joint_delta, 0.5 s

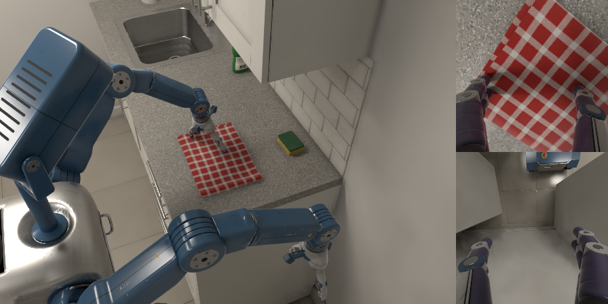R joints 131 0 65 0 -64 -90, 659 -225 1015, 0 0 -100, 0 100 0, 126, tips 0 -75 146, 12 74 147, -12 74 147. L joints 134 29 83 -36 -40 124, 610 445 929, 15 12 -98, 53 -85 -3, 126, tips 0 76 145, 12 -74 147, -12 -73 147. Torso joints 717. Camera 253 -686 2095, 25 65 -72, 93 -38 -2

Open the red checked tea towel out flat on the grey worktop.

R499499498500499500500 L471523437493503476499t500498501i500500500m500499500
